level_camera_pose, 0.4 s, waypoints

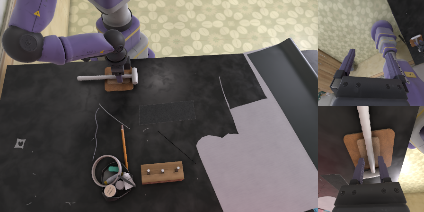R -104 700 423, -2 100 0, -9 0 100, 30. L 276 318 691, 0 100 0, -64 0 -77, 68. Camera 728, 5 92 40, 100 -5 0
R474675356498600500491500600030 L569580423500600500436500423068

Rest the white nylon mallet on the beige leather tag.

R474670355
